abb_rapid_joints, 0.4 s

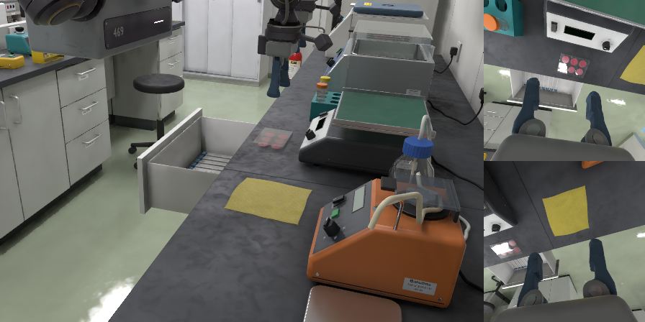R joints 129 -10 55 88 48 -39 11, 367 24 1100, 0 0 -100, 0 -100 0, 72. L joints 156 13 -26 115 1 -37 -30, 329 386 1117, 0 0 -100, 0 -100 0, 72. Torso joints 604. Base. Camera 570 -862 1343, -27 87 -41, 95 31 4
T_ROB_R: MoveAbsJ [128.5,-10.5,54.7,87.8,47.8,-39.3,11.2], vmax, fine, tool0;
T_ROB_R: g_MoveTo 72.0;
T_ROB_L: MoveAbsJ [156.2,13.3,-26.4,115.4,0.6,-37.5,-29.7], vmax, fine, tool0;
T_ROB_L: g_MoveTo 72.0;
Set_torso [603.9];
Set_base [0.0,0.0,0.0];

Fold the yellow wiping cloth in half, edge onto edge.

T_ROB_R: MoveAbsJ [128.5,-10.4,54.8,88.0,47.8,-39.1,11.2], vmax, fine, tool0;
Set_base [8.1,-10.0,2.1];
